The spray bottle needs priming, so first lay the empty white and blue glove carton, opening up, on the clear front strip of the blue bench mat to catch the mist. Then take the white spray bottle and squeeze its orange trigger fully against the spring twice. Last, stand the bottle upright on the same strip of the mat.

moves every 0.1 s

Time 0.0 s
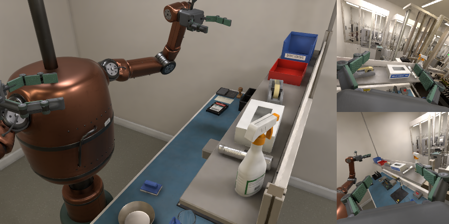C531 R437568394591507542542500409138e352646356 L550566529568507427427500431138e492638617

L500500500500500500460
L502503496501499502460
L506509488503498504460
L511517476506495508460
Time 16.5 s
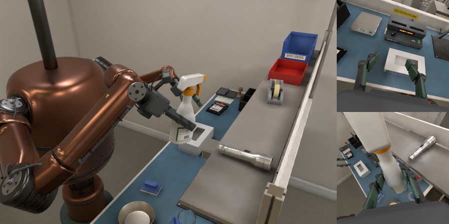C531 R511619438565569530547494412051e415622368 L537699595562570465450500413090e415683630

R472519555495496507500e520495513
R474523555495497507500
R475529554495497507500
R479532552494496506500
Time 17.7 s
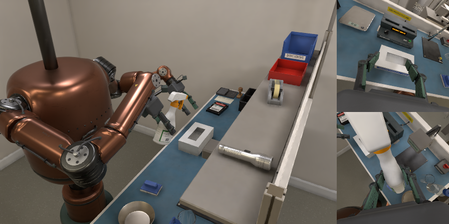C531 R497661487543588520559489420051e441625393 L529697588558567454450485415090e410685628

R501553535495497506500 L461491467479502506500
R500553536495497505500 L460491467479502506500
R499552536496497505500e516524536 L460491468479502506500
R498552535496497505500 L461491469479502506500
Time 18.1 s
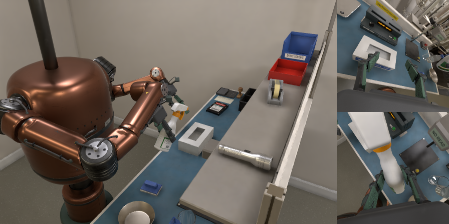C531 R497678498537592516562488423051e448632406 L517694578554558439451463421090e400689622

R498553534495496506500 L461492469478502506500e471516472
R498554533495496506500 L462492468478502506500e471516470
R499554533495497505500 L463492467479502506500e471515468
R499551533496497505500 L470495462481502506500
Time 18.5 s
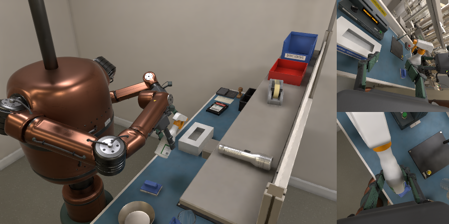C531 R496698510529595511566488426051e452641420 L504692567549544425453441435090e389694612

R500546531496497504500 L478498459483502505500
R500536525497498504500 L491503462489501503500
R501526518498499503500 L501505471494501502500
R501513510 L504504483
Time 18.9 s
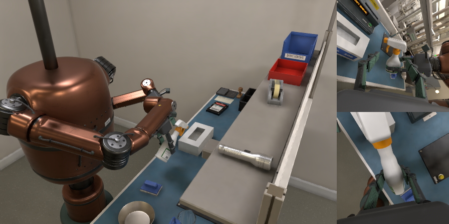C531 R497713520524597507569488428051e453646433 L499692554547534418455430445090e386699603

R500505504500499500500
L500500498
R499498499500500499490
R499497499500500500490
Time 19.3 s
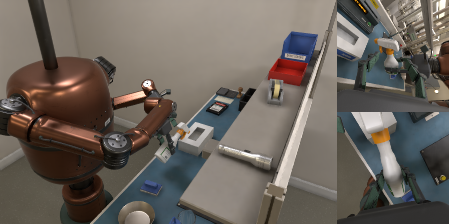C531 R497714521523597507569488429049e453647434 L500693552546533418455429446090e387699602

R500498499500500500490
hold
R499498500
hold
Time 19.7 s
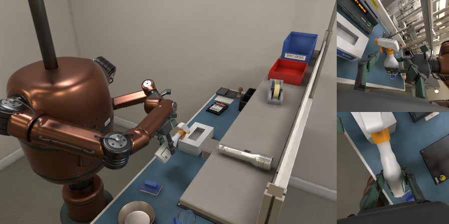C531 R497714521523597507569488429049e453647434 L500693552546534418455429446090e387699602

hold
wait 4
R500499499 L499500499
hold
hold
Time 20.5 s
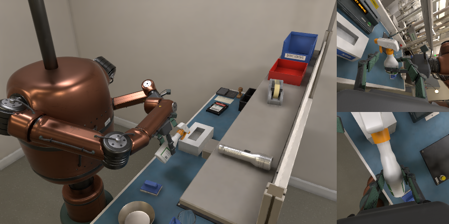C531 R497715521523597507569488429049e453647434 L500693552546534418455429446090e387699602

R500498500503499498500 L499500498
R500497500506498496500 L499500497
R499497499509497494500 L499500496
R498498498512496493500 L500500495
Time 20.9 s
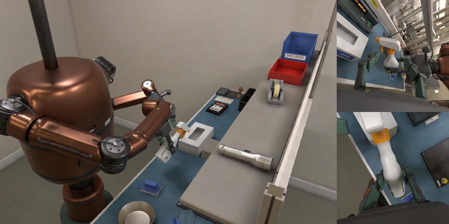C531 R497714521527595514571490430049e452648430 L500693551546533418455429446090e387700602

R498499499513495493500 L500501496
R499499499513495493500 L500501496
R499498499510496494500 L500502497
R499498499508497495500 L500501497
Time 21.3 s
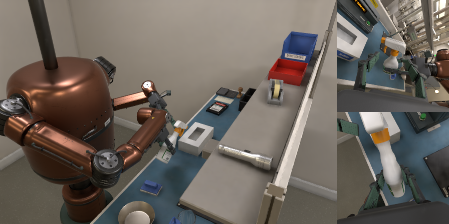C531 R497715520534589529574494433049e447654419 L500693550546533418455429446090e387700601

hold
hold
hold
R499499500
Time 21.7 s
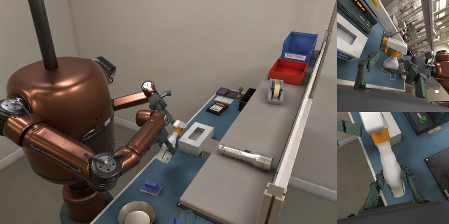C531 R497715520535588532575495434049e446655417 L500694549546534418455429446090e387700601

hold
hold
hold
L503504494499501499500
L507507488498502498500
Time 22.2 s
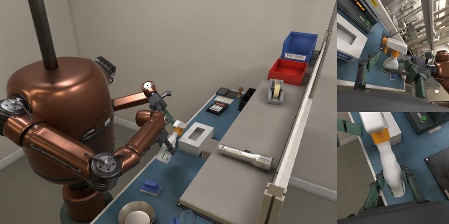C531 R496715521535588532575495433049e446655417 L500694549546533418455429446090e387700601

L511510480
L513509477
L513509475
L512509476e513511487
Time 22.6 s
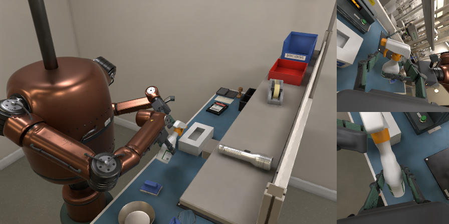C531 R497715520534588532574495433049e446655417 L505697541545531416452429448091e392704598

L510508478
L509508479
L506503487
hold
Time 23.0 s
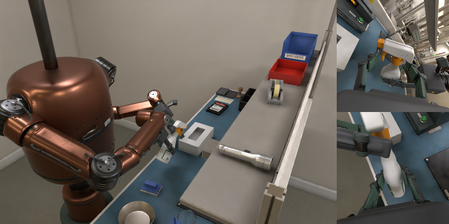C531 R496715521535588532575495434049e446655417 L508700535545531416453429448090e395707594

hold
hold
L499500500500500500460
L499500500500500500460
